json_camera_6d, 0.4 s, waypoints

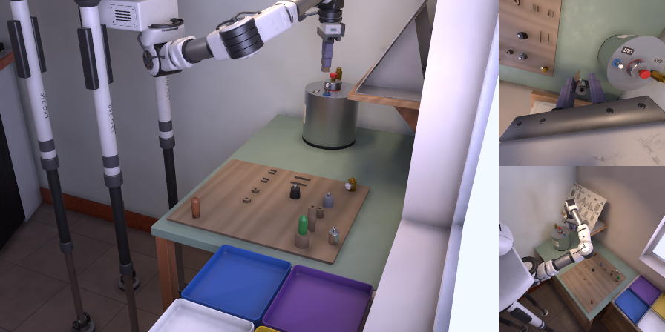R 233 -317 1515, -1 89 46, -8 -46 89, 26. Base. Camera 741, 0 -89 -46
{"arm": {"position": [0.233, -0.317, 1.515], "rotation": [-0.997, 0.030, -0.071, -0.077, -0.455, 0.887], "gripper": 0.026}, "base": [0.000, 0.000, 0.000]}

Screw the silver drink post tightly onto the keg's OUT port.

{"arm": {"position": [0.256, -0.340, 1.611], "rotation": [-0.797, 0.274, -0.538, -0.604, -0.365, 0.709], "gripper": 0.012}, "base": [0.000, 0.000, 0.000]}
